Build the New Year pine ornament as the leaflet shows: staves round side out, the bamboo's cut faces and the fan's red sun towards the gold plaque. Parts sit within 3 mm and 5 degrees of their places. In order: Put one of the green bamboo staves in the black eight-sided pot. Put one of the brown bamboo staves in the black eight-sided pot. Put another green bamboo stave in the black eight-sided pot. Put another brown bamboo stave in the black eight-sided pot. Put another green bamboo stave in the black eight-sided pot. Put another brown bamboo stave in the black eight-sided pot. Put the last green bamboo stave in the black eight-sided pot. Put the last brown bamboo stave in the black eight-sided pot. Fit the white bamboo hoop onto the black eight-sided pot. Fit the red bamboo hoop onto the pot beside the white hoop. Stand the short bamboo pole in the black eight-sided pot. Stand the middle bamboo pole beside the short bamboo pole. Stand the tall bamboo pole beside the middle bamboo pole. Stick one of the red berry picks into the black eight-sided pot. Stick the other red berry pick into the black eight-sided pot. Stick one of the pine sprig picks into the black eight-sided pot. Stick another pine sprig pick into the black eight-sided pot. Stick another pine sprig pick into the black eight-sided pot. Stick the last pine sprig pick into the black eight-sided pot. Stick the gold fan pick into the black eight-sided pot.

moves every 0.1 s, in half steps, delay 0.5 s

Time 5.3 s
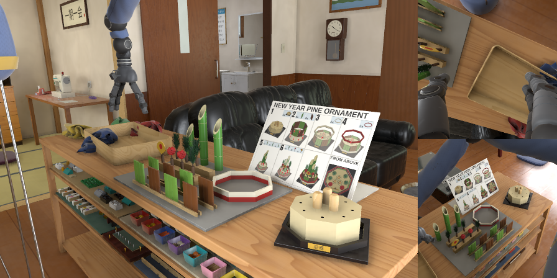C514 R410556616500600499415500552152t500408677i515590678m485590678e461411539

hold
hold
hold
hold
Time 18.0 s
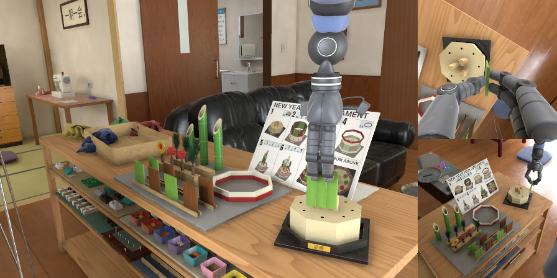C514 R559564430500600500458500409001t500488676i515512678m485512677e520424344

R501534510490500505500
R498548504494500503500
R496556500502500500500
R496558502508500495500
R498550502510500495500
R498540504510500495500e497516494
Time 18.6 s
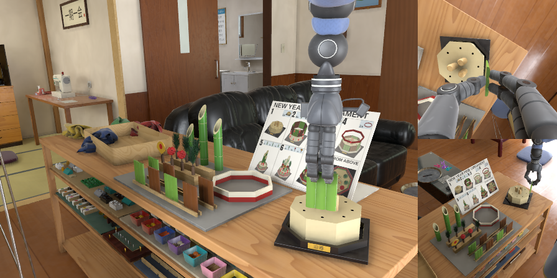C514 R559567431498600495458495409001t500488676i515512678m485512677e523426352

R498528502
R496520502
R496518500
R498520500498500500500
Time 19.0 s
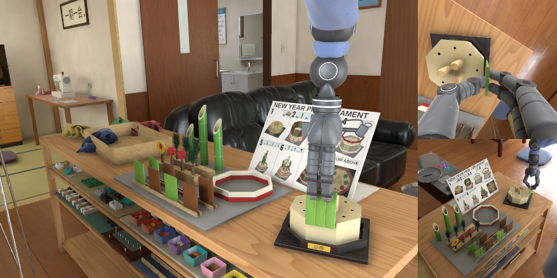C514 R559580431498600497458496409001t500488676i515512678m485512677e523431354

R498518500494500501500
R496514502494500503500
R498508500496500502500
R498500500498500500500
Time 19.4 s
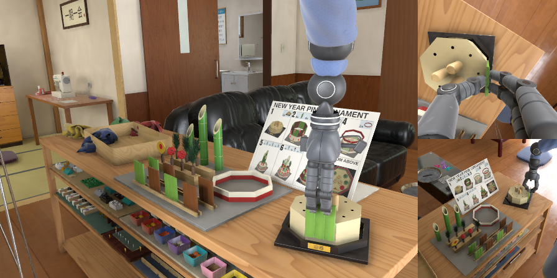C514 R560586432499600500458499409001t500487676i515512678m485512677e523433354

hold
hold
Rt500510496i500491496m500491496
Rt500504499i500496499m500497499
